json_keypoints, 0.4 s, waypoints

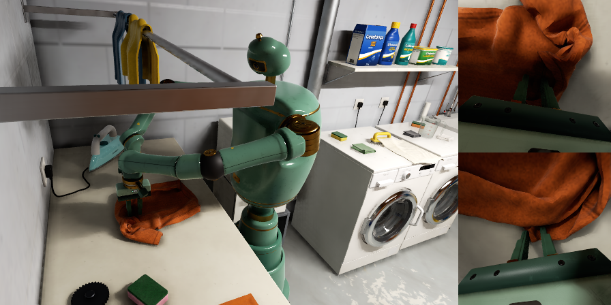R 538 -171 915, 1 0 -100, 88 48 1, 24. L 567 22 923, 0 0 -100, 100 1 0, 24. Base. Camera 687 967 1638, -41 -80 -44, -91 41 9
{"right": {"points": [537.0, -171.0, 1034.8, 518.6, -181.0, 914.6, 557.0, -160.2, 914.9]}, "left": {"points": [566.3, 22.9, 1043.0, 588.7, 22.6, 923.1, 544.3, 22.1, 923.0]}, "base": [0.0, 0.0, 0.000]}

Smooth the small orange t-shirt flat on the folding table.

{"right": {"points": [536.1, -171.8, 1030.1, 519.1, -180.9, 910.1, 553.2, -162.4, 910.1]}, "left": {"points": [567.1, 22.8, 1042.7, 586.4, 22.5, 922.7, 548.0, 22.1, 922.7]}, "base": [-0.1, 0.1, 0.000]}
